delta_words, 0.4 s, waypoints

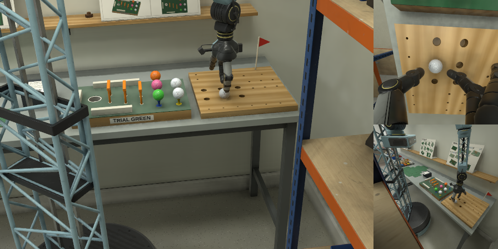R 122 766 1659, 0 100 0, -12 0 99, 54, tips 0 -39 176, 30 124 157, 0 38 178, -30 124 157. Base. Camera 832, -2 50 87, 100 3 0

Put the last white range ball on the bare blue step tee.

R down 24 close 1t500500500i500499501m500499500r500500500 B500500500
